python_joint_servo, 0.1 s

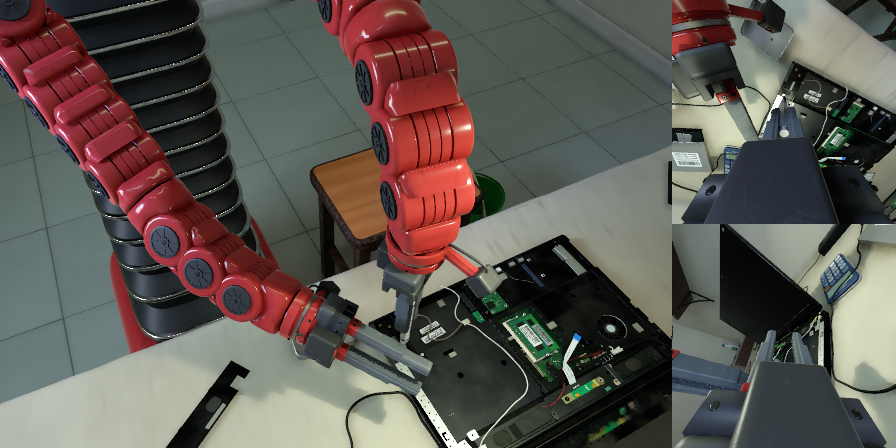R joints -14 15 -4 3 137 -9 -81, 761 173 111, 77 61 -16, 13 -40 -91, 24. L joints 27 30 -17 -3 -1 -26 -141, 693 197 127, -1 1 -100, -53 85 2, 10. Torso joints 732. Camera 1018 -49 763, -60 27 -75, 43 91 -1
right.servo_j([-0.250, 0.269, -0.062, 0.054, 2.383, -0.154, -1.421])
right.gripper.move(0.024)
left.servo_j([0.474, 0.518, -0.296, -0.052, -0.019, -0.453, -2.457])
left.gripper.move(0.010)
torso.move(0.732)

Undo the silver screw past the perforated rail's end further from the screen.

left.servo_j([0.426, 0.536, -0.267, -0.085, 0.009, -0.422, -2.046])
left.gripper.move(0.000)
